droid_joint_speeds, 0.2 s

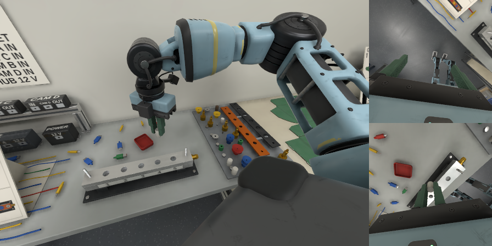R joints 145 41 -108 106 -71 85 -56, 489 -198 143, -1 0 -100, -90 -44 1, 16. L joints 149 58 -82 112 119 -114 61, 399 290 291, 0 0 -100, 0 -100 0, 110. Torso joints 379. Base. Head -40 40. Camera 190 -54 441, 59 -49 -64, -64 -77 0

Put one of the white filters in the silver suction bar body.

[-0.11, -0.65, 0.14, -0.32, 0.09, -0.06, 0.30, 0.92, -0.01, 0.00, 0.00, 0.01, -0.01, 0.01, 0.00, 0.00, 0.004, 0.000, 0.000, 0.00, 0.00, 0.00]
